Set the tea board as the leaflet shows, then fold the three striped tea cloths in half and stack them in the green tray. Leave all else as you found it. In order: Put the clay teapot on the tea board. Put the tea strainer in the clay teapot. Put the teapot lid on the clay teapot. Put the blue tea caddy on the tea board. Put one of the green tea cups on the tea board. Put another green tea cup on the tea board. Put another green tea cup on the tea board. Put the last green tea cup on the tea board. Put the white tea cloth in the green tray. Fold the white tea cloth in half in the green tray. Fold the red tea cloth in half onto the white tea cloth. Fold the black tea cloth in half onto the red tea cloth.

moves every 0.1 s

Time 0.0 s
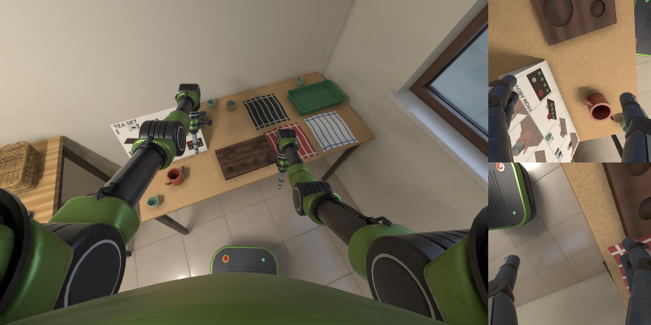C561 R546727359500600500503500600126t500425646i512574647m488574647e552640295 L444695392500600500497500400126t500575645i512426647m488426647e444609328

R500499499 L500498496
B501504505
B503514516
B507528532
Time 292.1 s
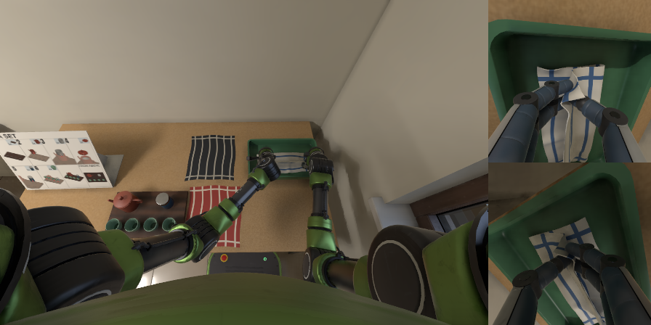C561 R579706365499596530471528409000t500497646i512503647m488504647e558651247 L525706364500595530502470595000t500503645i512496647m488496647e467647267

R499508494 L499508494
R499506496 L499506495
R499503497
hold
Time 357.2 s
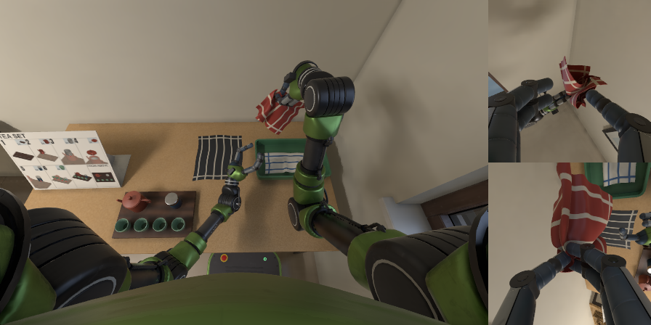C561 R528607369473582550489550414000t500494646i512504647m488504646e547647287 L510663352564441549441502580042t500530645i512471647m488471647e443658244

R496495495500489500500 L517490509506507492500
R497495495500489500500 L516491509506507493500
R497496496500490500500 L514492508506506494500
R497496496500492500500 L513492507505506494500
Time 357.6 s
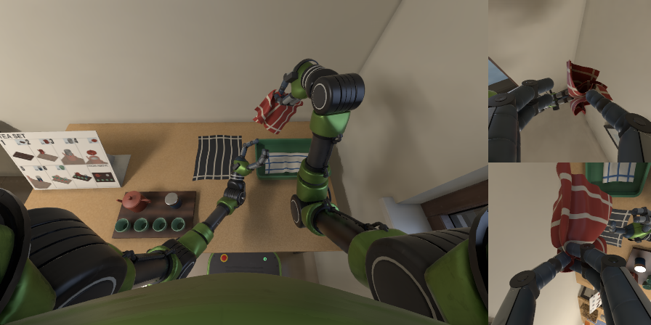C561 R527606368467582547500549413000t500494646i512504647m488504646e549647289 L515660355562433540447501585042t500530645i512472647m488471647e448658252

R498497496500493500500 L511493505504505495500
R498497497500494500500 L509494504503504496500t500499500m500501500
R498498497 L506496503502503497500
R498498498500497500500 L504497502502502498500
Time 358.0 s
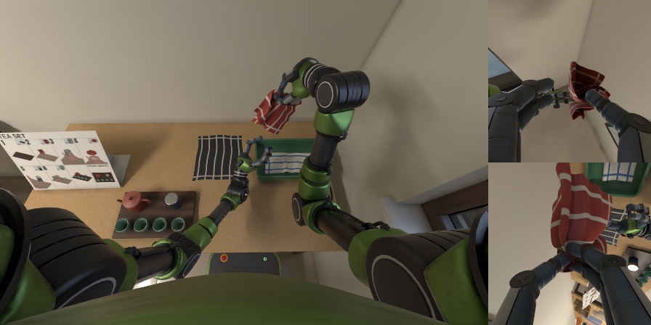C561 R526605367465582545505549413000t500494646i512504647m488504646e550646290 L518659357561429535451501587041t500529645i512472647m488472647e452657257

R499499498 L502498501
hold
hold
hold
hold
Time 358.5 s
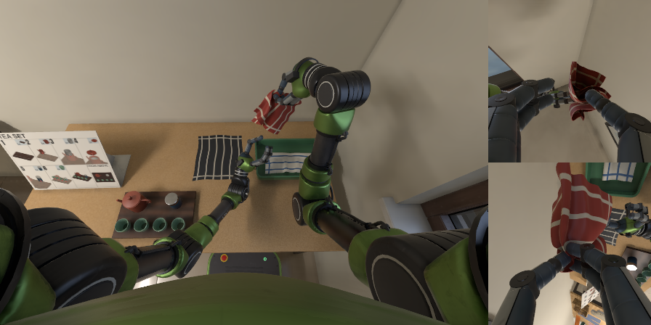C561 R526605367464582544506549413000t500494646i512504647m488504646e550646290 L518658357561428534451500587040t500529645i512472647m488472647e452657258

hold
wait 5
L502497499
L503495500t500499500i500502500m500501500
L506492502i500501500
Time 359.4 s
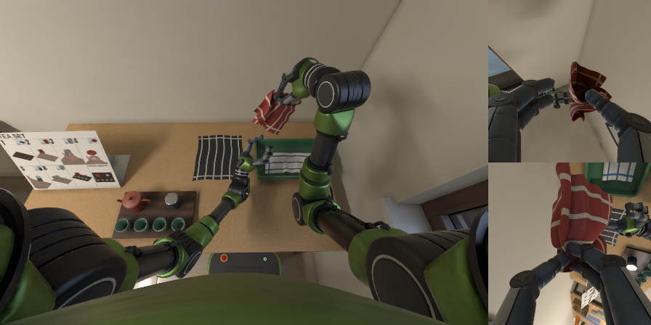C561 R526605367464582544506549413000t500494646i512504647m488504646e550646290 L519658357561428534451500587039t500529645i512472647m488472647e453657258

L508490504
L511487505i500501500m500501500
L513485506
L514484506t500496499i500504499m500504499
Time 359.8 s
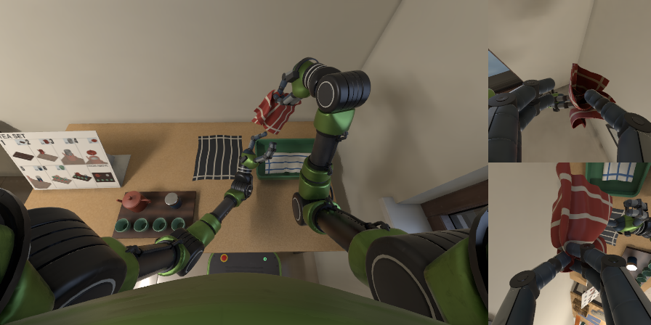C561 R526605367464582544506549413000t500494646i512504647m488504646e550646290 L522654359561428534451500587038t500528645i512473647m488473647e454656260

L514484506t500499500i500501500m500501500
L513484506t500496499i500503499m500503499
L512485505t500501500i500501500m500500501
L510487504t500500501i500500501m500500501
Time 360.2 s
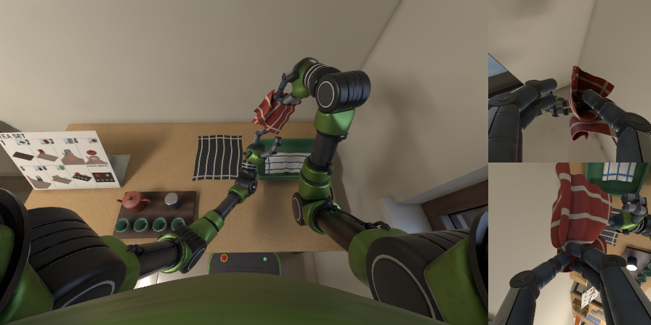C561 R526605367464582544506549413000t500494646i512504647m488504646e550646290 L527649361561428534451500587033t500526645i512476646m488475647e455656261

L508489503i500499500m500499500
L506492503
L505494502
hold
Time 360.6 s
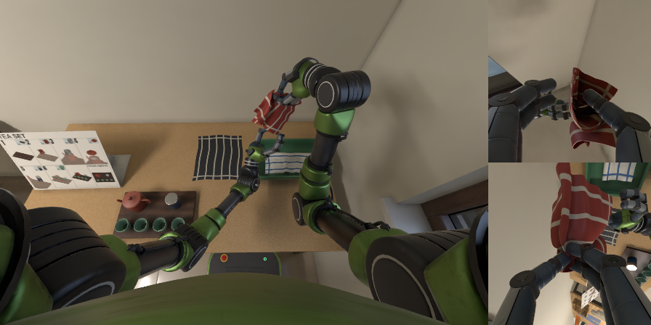C561 R526605367464582544506549413000t500494646i512504647m488504646e550646290 L529647363561428534451500587034t500526646i512475646m488475646e456656262

hold
hold
Lt500495499i500503500m500504500
Lt500494499i500504500m500510500
L499499499i500504500m500504500
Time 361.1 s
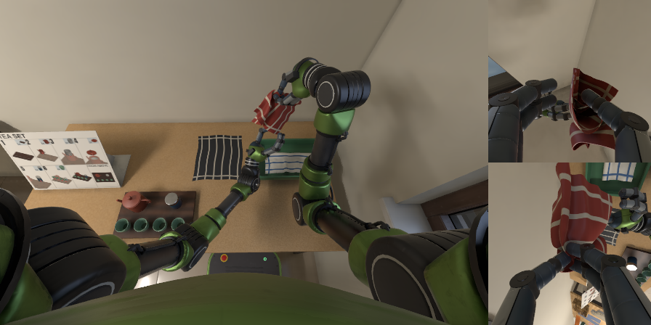C561 R526605367464582544506549413000t500494646i512504647m488504646e550646290 L529646363561428534451500587028t500523645i512477646m488478646e457656263

Lt500495500i500504500m500505500
Li500504500m500503500
Li500504500
Lt500499500i500499500m500501500
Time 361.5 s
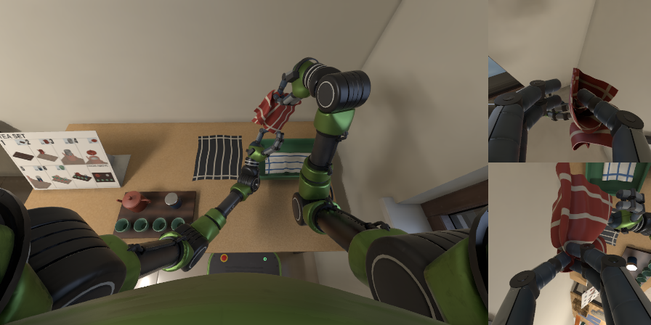C561 R526605367464582544506549413000t500494646i512504647m488504646e550646290 L529646363561428534451500587018t500518645i512482646m488483646e456656263

Lt500495498i500503499m500504499
Lt500497500i500503500m500503500
Lt500496500m500504500
Lt500498501i500503501m500504501
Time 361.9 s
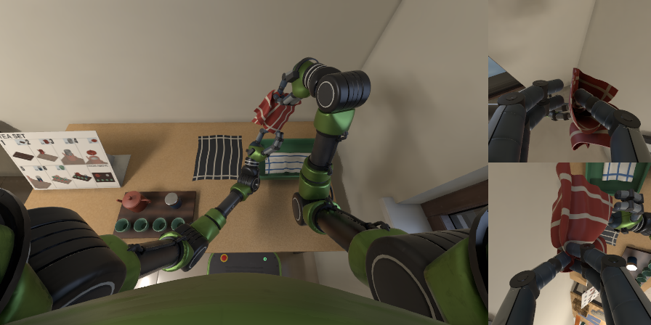C561 R526605367464582544506549413000t500494646i512504647m488504646e550646290 L529646363561428534451500587012t500514645i512484646m488486646e456656263

Lt500497500i500504500m500504500
Lt500496500i500504500m500505500
Lt500496500i500505500m500505500
Lt500496500i500504500m500505500
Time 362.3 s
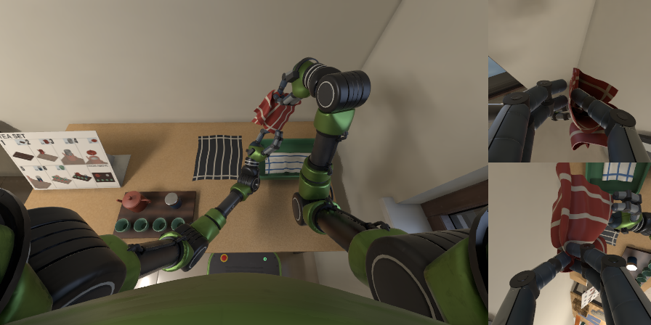C561 R526605367464582544506549413000t500494646i512504647m488504646e550646290 L529646363561428534451500587003t500510645i512489647m488492647e456656263

Lt500496500i500505500m500505500
Lt500496500i500505500m500505500
Lt500496500i500505500m500505500
Lt500495500i500505500m500506499
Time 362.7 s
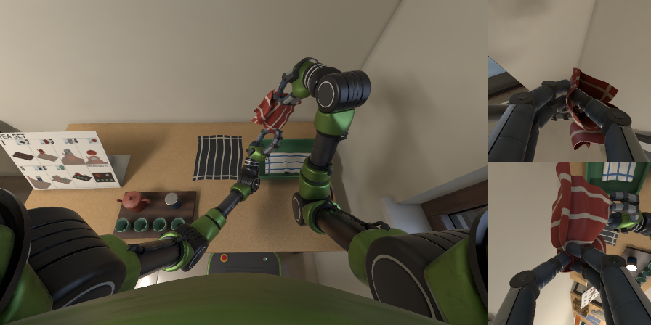C561 R526605367464582544506549413000t500494646i512504647m488504646e550646290 L529646363561428534451500587000t500507646i512493647m488495648e456656263

Lt500494500i500505500
Lt500499499i500506499
Lt500490495i500508496m500511495
Lt500478487i500518491m500520490
Lt500468479i500524485m500527484
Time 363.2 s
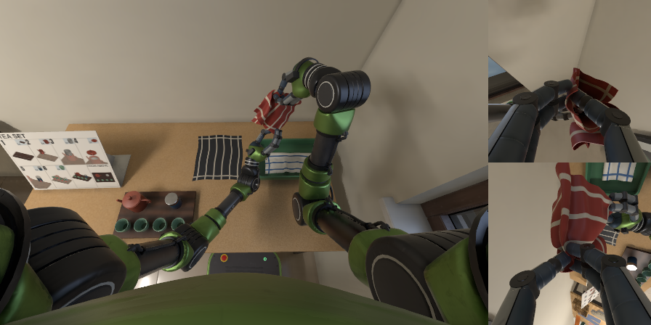C561 R526605367464582544506549413000t500494646i512504647m488504646e550646290 L529646363561428534451500587000t500507646i512496647m488496648e456656263

Lt500468478i500525485m500528483
Lt500469479i500524486
Lt500470480m500527484
hold
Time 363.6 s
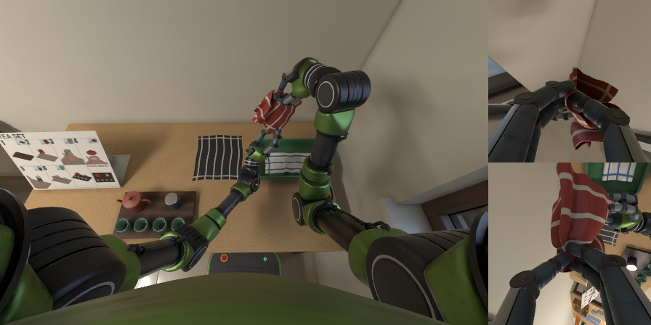C561 R526605367464582544506549413000t500494646i512504647m488504646e550646290 L529646363561428534451500587000t500504645i512498646m488497647e456656262

hold
hold
hold
hold
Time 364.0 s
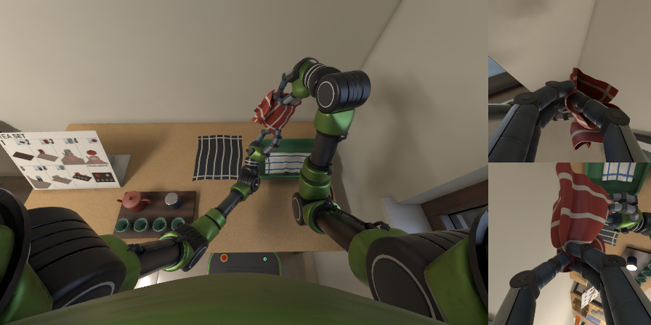C561 R526605367464582544506549413000t500494646i512504647m488504646e550646290 L529646363561428534451500587000t500504645i512498646m488497647e456656263

hold
hold
hold
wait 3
R500500499 L499498499500500501500
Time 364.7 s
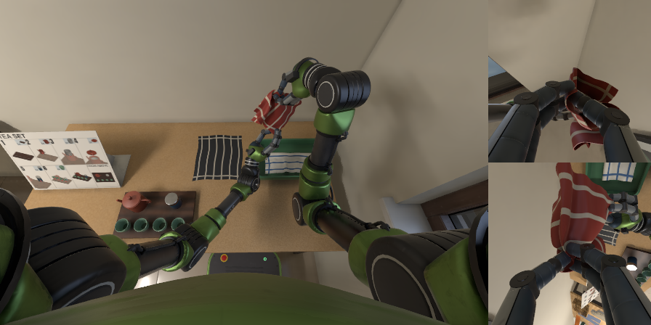C561 R526605367464582544506549413000t500494646i512504647m488504646e550646290 L529646363561428534451500587000t500504645i512498646m488497647e456656263

R501500499501500501500 L498497499500499503500
R503502499501501501500 L495494499500497505500
R504503499501502502500 L493493498500495507500i500522487
R505504499502503502500 L491490498500493510500
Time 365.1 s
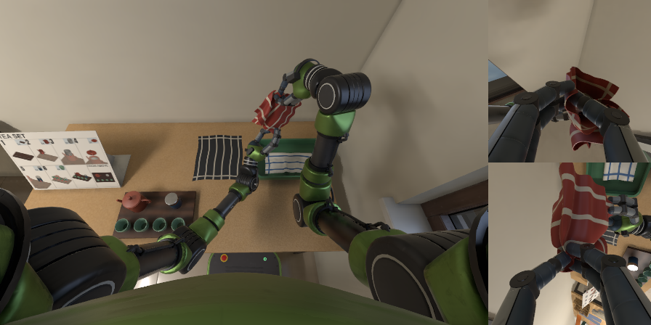C561 R527606367464582545505550413000t500494646i512504647m488504646e551647289 L528645363563431536449498586000t500504645i512498646m488497647e455656260

R506505499502503502500 L490489498500492512500
R508506499503504502500 L489487499500490514500
R509507499503504503500 L488486499500490515500
R509507500503504503500 L487485499500489516500
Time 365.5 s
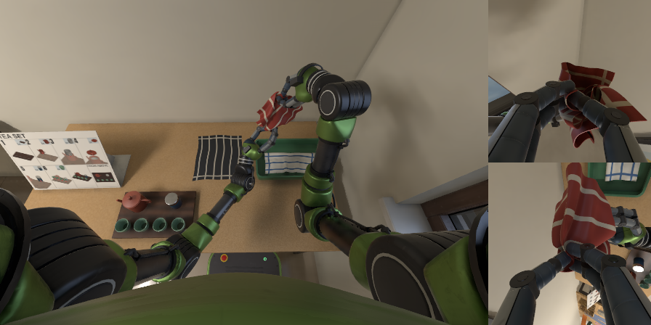C561 R529608368464579549500552415000t500494646i512504647m488504646e552649284 L525642363569441542442490581000t500504645i512498646m488497647e450657255

R509508500503504503500 L486484499501489516500
R509508500503504503500 L487485499501489516500
R509508500503505503500 L487485499500489516500
R508508500503505503500 L488484499500489516500
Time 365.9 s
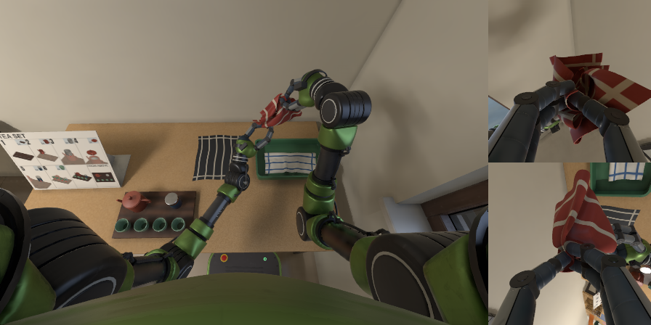C561 R532611368463577553494555416000t500494646i512504647m488504646e554651279 L521637363573454551435479573000t500504645i512498646m488497647e446658249

R508509500502505503500 L488484499500489516500
R508509500502504503500 L488483499501490517500
R508509499503504503500 L489484499501492518500
R507509500503504504500 L490484500501493519500
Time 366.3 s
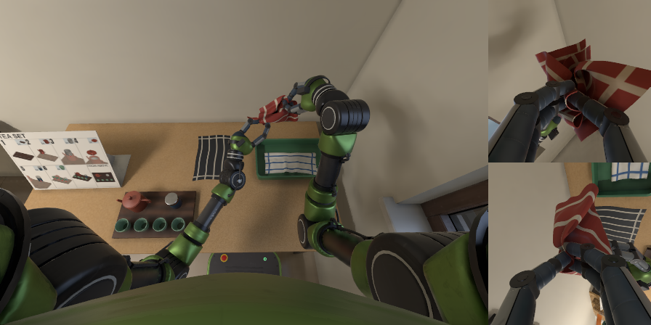C561 R535614369463574556488556418000t500494646i512504647m488504646e554653274 L517633364574468559433466566000t500504644i512498646m488497647e444658244

R506510499503504504500 L490483501500494519500
R506510500503504504500 L490483501500494519500
R506511499503504504500 L490482501500495519500
R506510500503504504500t500531479 L491482500501495519500
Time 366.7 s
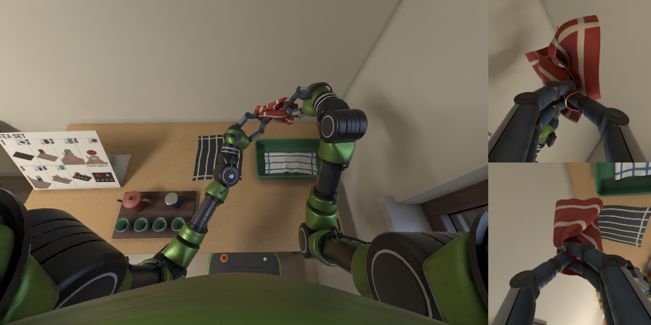C561 R537617369463570560482558421000t500495646i512504647m488504646e555655267 L514628364575484564437452561000t500504644i512498646m488497647e443658242

R505510499503504504500 L491482500501495519500
R505510500503504504500 L492483500501495519500
R505510499503504504500 L492483500500495519500
R505510499503504504500 L492484500500495518500
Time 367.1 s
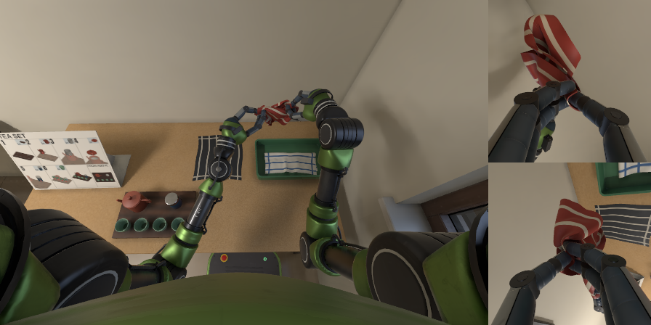C561 R539621369462567564475559423000t500495646i512504647m488504646e555656261 L511623365573499568445440558000t500504644i512498645m488496648e443658242

R504509499503503504500 L493484500501495518500
R504509499502503504500 L493484500501495518500
R504508499502504504500 L494484501501495519500
R505510499502504505500t500527483i500479488m500480489 L493483501499496520500
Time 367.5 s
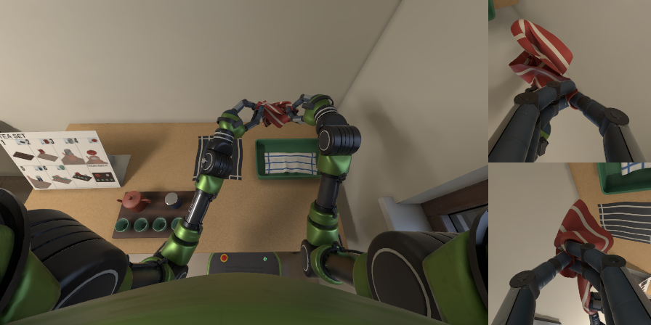C561 R540623370462563567470560426000t500495646i512504647m488504646e555657256 L509618366568513572455430555000t500504644i512499645m488496648e444658245

R505512498503504506500t500516491i500487493m500488494 L494482501498497520500
R506513498503504507500t500496498i500505498m500505499 L495480500496499520500
R506514497503505508500t500488500i500511500m500512501 L497481500496500520500
R507514496502505508500t500491501i500508500m500510501 L498480500495501520500
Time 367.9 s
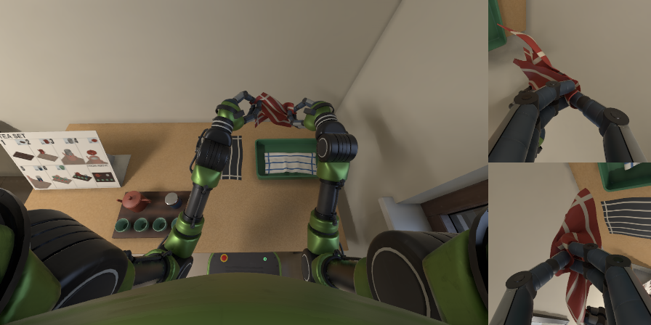C561 R542627369460559571462560429001t500490645i512509646m488507645e555658249 L507613367561530573469423557000t500503644i512498646m488496648e447658251

R507514495502505509500t500488501i500511500m500514501 L499481501495501520500
R508514492502505510500m500512500 L499481500495501519500
R510516489501506513500t500491500i500509500m500516500 L500483500495501516500
R512517485501506515500m500507500 L500484499495500513500
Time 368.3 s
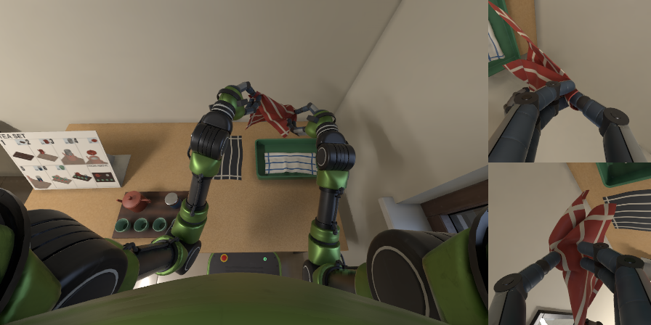C561 R545632368458553574451556433025t500478646i512520646m488523647e555658241 L506607367554546571486422561000t500503644i512498646m488496648e452656262

R514519482500507517500t500495500i500505500 L501486499495500511500
R514520480500507518500t500493500i500508500m500503500 L502486499495500510500
R514521479500507519500t500497500i500503500m500499500 L502487499495500510500
R512522479500506519500t500495500i500505500m500504500 L502488499496501509500
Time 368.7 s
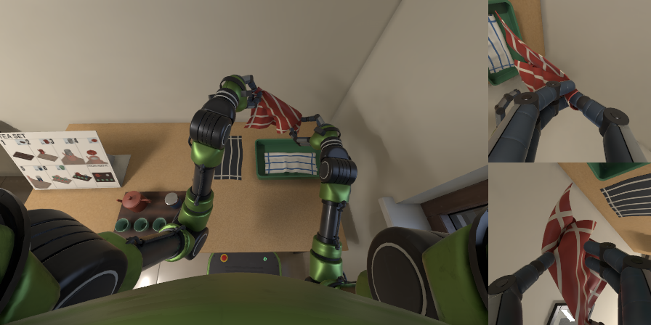C561 R549638362454544577437545437038t500472646i512527646m488527647e553657230 L507603367548556568495425566000t500503644i512498645m488496648e457654271

R510524479500506519500m500503500 L502489499496501508500
R504525479500505519500 L503491499497501506500
R499528480500504519500 L503492499498501504500
R494529481500503519500 L504493499499501503500
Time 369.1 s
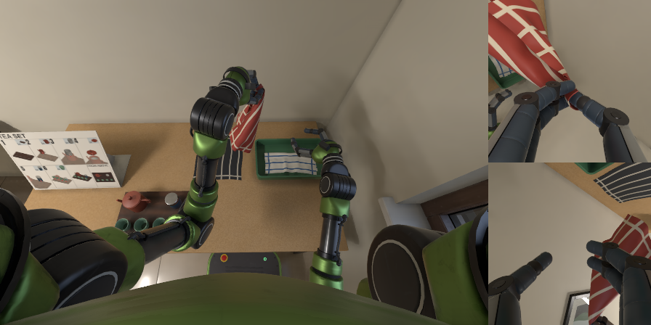C561 R551646356450534580425529441044t500469646i512529646m488530647e550654219 L508600367544562565502427568000t500503644i512498645m488496648e461651277

R492528482500502518500 L503494499
R491526484500502517500 L503495499499501502500
R492524485500501515500 L502496499
R493520487500501513500 L502496499
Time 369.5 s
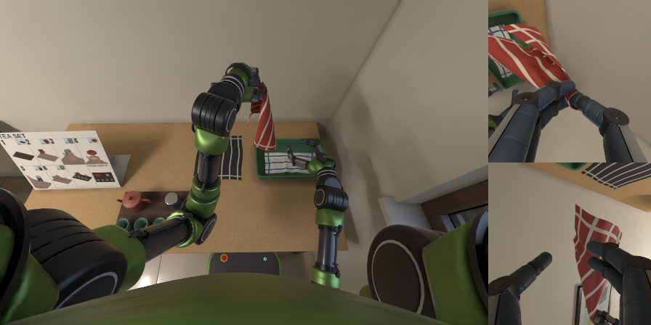C561 R549655351447524581419514443044t500469646i512530646m488530647e548651211 L509599367544563564504428569000t500503644i512498645m488496648e463650280

R494517489500501511500 L502497499500500501500
R495512492500501508500 L501497499
R496510494500501506500 L501498499500500501500
R497506496
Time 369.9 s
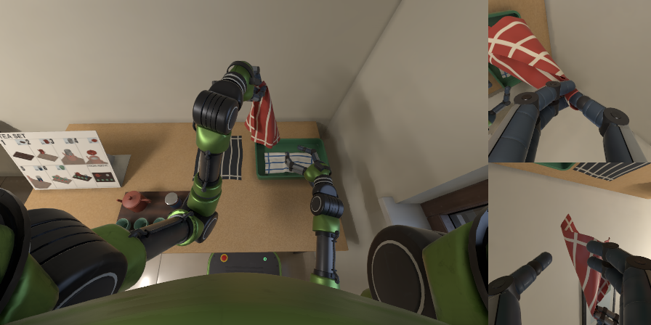C561 R547660348445518582418505443044t500469646i512530646m488530647e548650207 L510598367543564564505428569000t500503644i512498645m488496648e463649281

R498503497500500502500
hold
hold
hold
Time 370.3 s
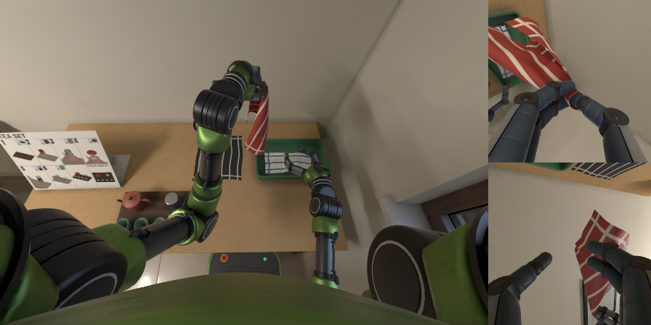C561 R547661348445518582418504444044t500469646i512530646m488530647e548650207 L510598367543564564505428569000t500503644i512498645m488496648e464649281

hold
hold
hold
hold
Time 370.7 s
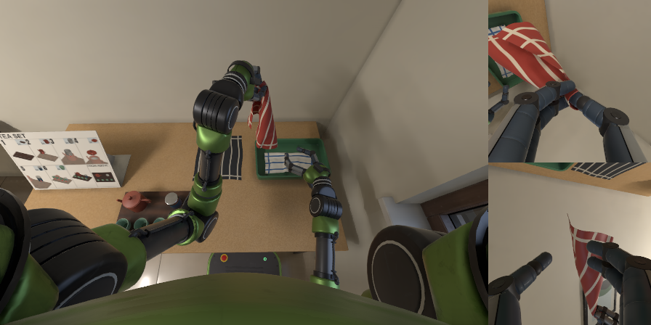C561 R547661348445518582418504444044t500469646i512530646m488530647e548650207 L510598367543564564505428569000t500503644i512498645m488496648e464649281

R499499500
hold
hold
hold
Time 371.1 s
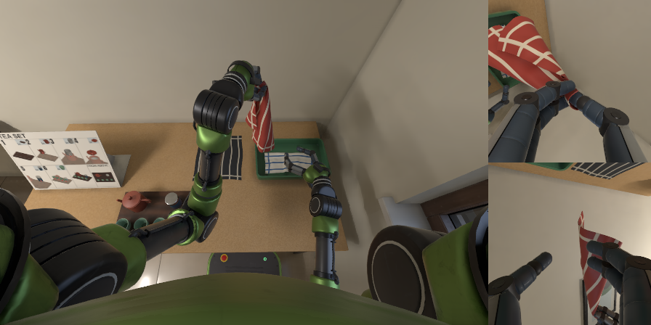C561 R547661348445517582418503443044t500469646i512530646m488530647e548650207 L510598367543564564505428569000t500503644i512498645m488496648e464649281

hold
hold
hold
hold
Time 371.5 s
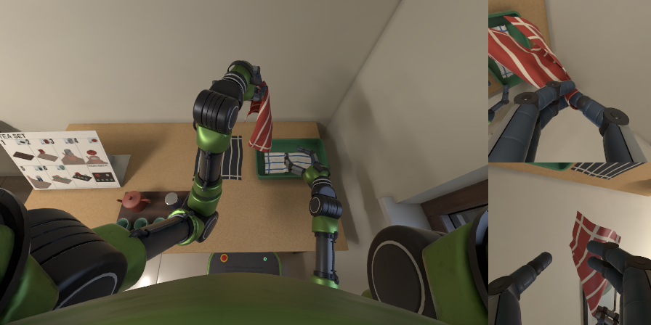C561 R547661348445518582418503443044t500469646i512530646m488530647e548650207 L510598367543564564505428569000t500503644i512498645m488496648e464649281

hold
hold
hold
hold
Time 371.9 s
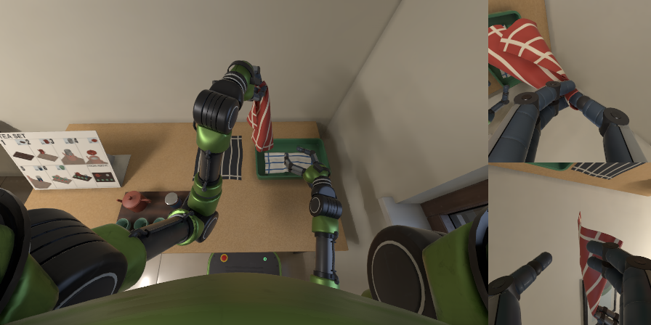C561 R547661348445518582418504443044t500469646i512530646m488530647e548650207 L510598367543564564505428569000t500503644i512498645m488496648e464649281

hold
hold
hold
hold
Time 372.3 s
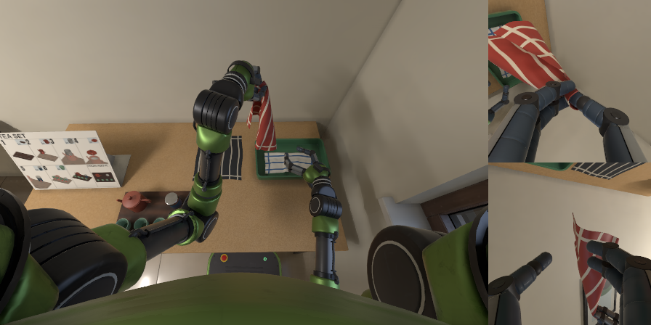C561 R547661348445518582418504443044t500469646i512530646m488530647e548650207 L510598367543564564505428569000t500503644i512498645m488496648e464649281

hold
hold
hold
hold
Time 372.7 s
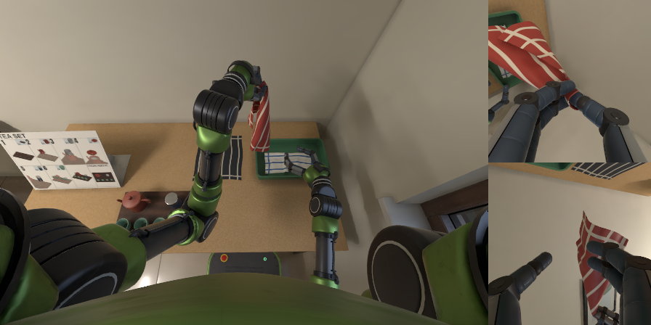C561 R547661348445518582418504443044t500469646i512530646m488530647e548650207 L510598367543564564505428569000t500503644i512498645m488496648e464649281

hold
hold
hold
hold
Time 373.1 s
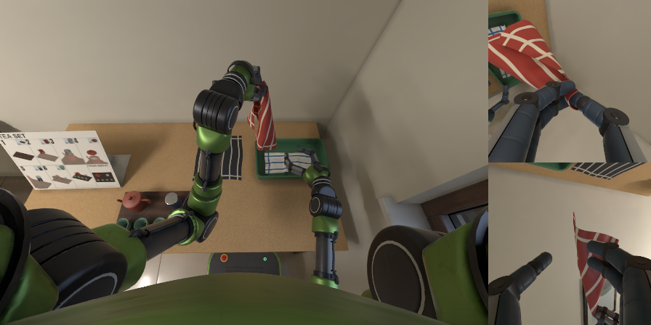C561 R547661348445518582418504443044t500469646i512530646m488530647e548650207 L510598367543564564505428569000t500503644i512498645m488496648e464649281

hold
hold
hold
hold
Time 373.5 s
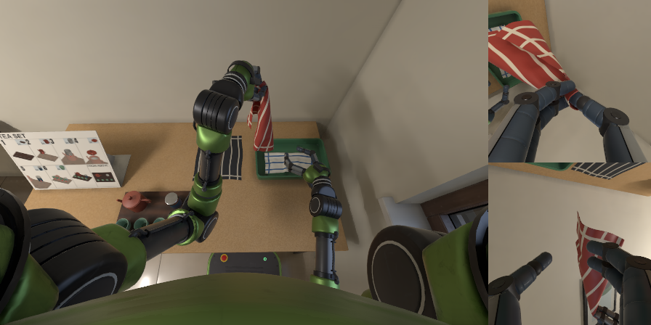C561 R547661348445518582418504443044t500469646i512530646m488530647e548650207 L510598367543564564505428569000t500503644i512498645m488496648e464649281

hold
hold
hold
hold
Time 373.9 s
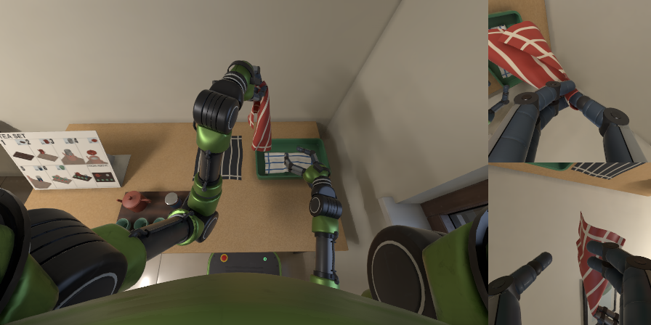C561 R547661348445518582418504443044t500469646i512530646m488530647e548650207 L510598367543564564505428569000t500503644i512498645m488496648e464649281

hold
hold
hold
hold
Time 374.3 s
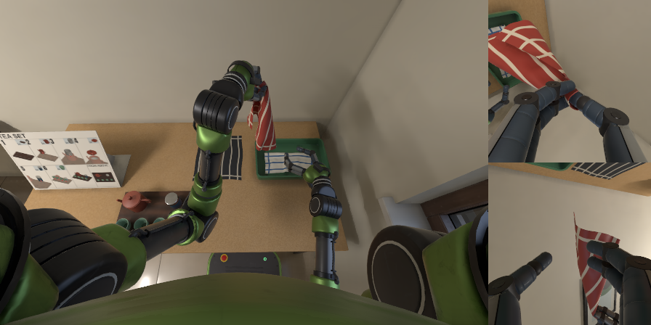C561 R547661348445518582418504443044t500469646i512530646m488530647e548650207 L510598367543564564505428569000t500503644i512498645m488496648e464649281

hold
hold
hold
hold
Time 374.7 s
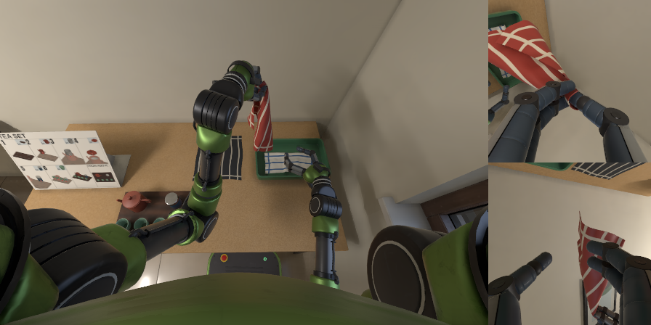C561 R547661348445518582418504443044t500469646i512530646m488530647e548650207 L510598367543564564505428569000t500503644i512498645m488496648e464649281

hold
hold
hold
hold
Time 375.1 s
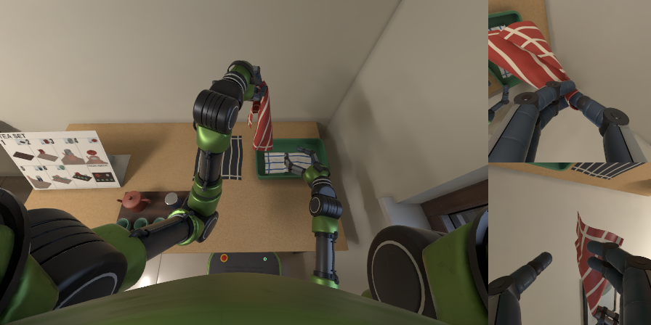C561 R547661348445518582418504443044t500469646i512530646m488530647e548650207 L510598367543564564505428569000t500503644i512498645m488496648e464649281

hold
hold
hold
hold
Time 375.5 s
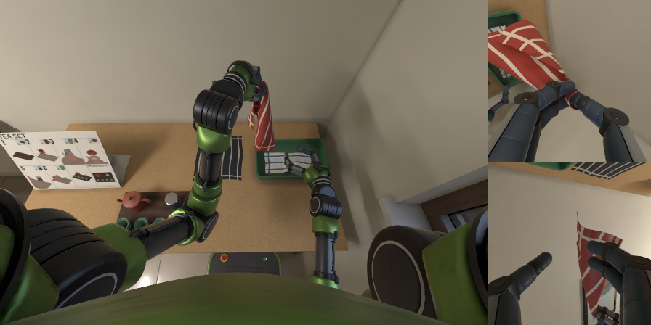C561 R547661348445518582418504443044t500469646i512530646m488530647e548650207 L510598367543564564505428569000t500503644i512498645m488496648e464649281

hold
hold
hold
hold
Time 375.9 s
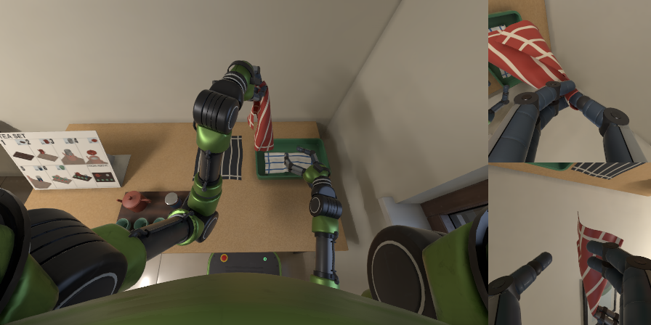C561 R547661348445518582418504443044t500469646i512530646m488530647e548650207 L510598367543564564505428569000t500503644i512498645m488496648e464649281

hold
hold
hold
hold
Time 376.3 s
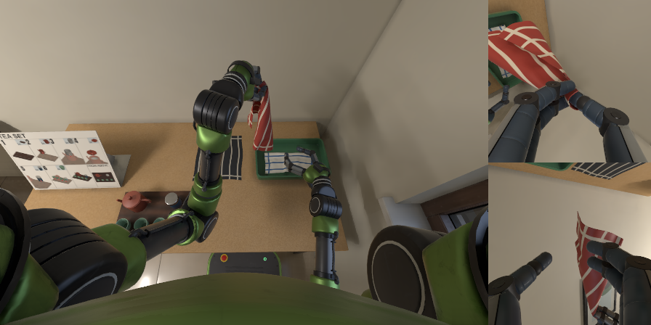C561 R547661348445518582418504443044t500469646i512530646m488530647e548650207 L510598367543564564505428569000t500503644i512498645m488496648e464649281

hold
hold
hold
hold
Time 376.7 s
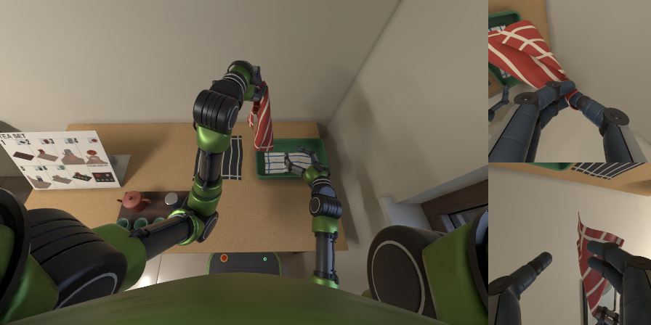C561 R547661348445518582418504443044t500469646i512530646m488530647e548650207 L510598367543564564505428569000t500503644i512498645m488496648e464649281

hold
hold
hold
hold
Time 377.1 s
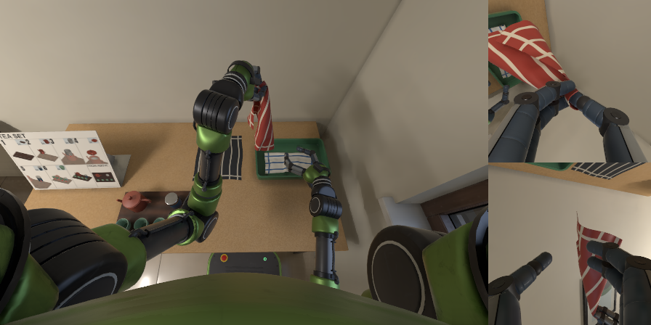C561 R547661348445518582418504443044t500469646i512530646m488530647e548650207 L510598367543564564505428569000t500503644i512498645m488496648e464649281

hold
hold
hold
hold
